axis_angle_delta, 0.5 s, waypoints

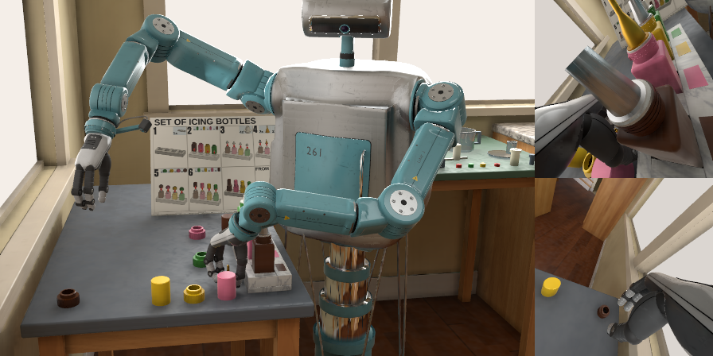R 580 -332 197, 0 -1 -100, 97 26 0, 35, tips 16 22 124, 21 72 126, 4 72 126. L 436 -95 21, 0 1 -100, 17 99 1, 35, tips 15 -21 124, 21 -72 125, 4 -72 125. Base. Camera 1464 605 588, -83 -49 -26, -51 86 1

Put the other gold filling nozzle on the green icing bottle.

right gripper: 3.5; thumb: 0.0 -0.1 0.0; index: 0.0 0.0 0.0
left position: 0.0 0.0 -0.2; gripper: 2.3; thumb: 0.0 -0.7 0.0; index: 0.0 0.6 0.0; middle: 0.0 0.7 0.0
base: 0.0 0.0 0.0
